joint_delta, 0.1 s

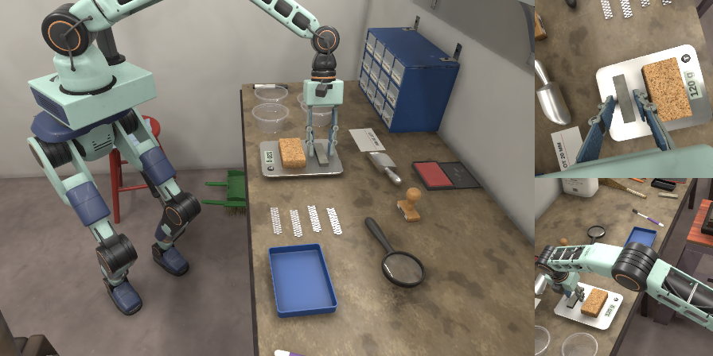R joints -46 62 -17 62 -3 55 85, 599 331 44, 21 -22 -95, -71 -70 0, 42. Torso joints 300. Camera 1027 -406 605, -50 60 -62, 76 65 0

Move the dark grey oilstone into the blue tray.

R500500500500500500500460
